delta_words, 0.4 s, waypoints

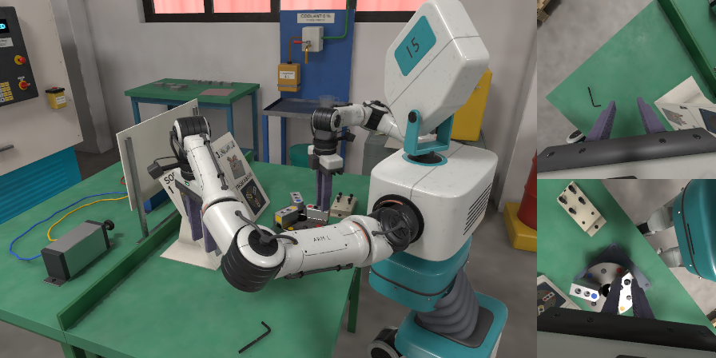R 149 558 1009, 0 100 0, 33 0 -94, 22. L -158 499 741, 0 100 0, -63 0 78, 50. Base. Camera 697, -1 42 91, 100 2 0

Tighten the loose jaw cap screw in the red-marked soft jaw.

R right 0 tipaway 0 close 22 B500500500
